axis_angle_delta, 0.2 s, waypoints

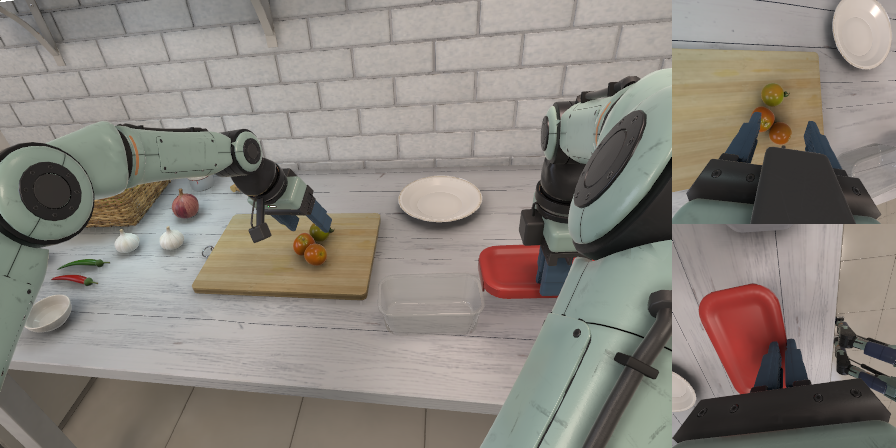R 424 -343 122, 1 0 -100, -100 -8 -1, 11. L 585 42 99, 40 -26 -88, -25 -95 17, 63. Camera -66 -202 594, 77 23 -59, 18 -97 -14

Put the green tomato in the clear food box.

right position: -0.1 0.1 0.0; gripper: 0.0
left position: 2.3 1.4 -0.7; rotation: 0.44 -0.63 -0.64 14.9
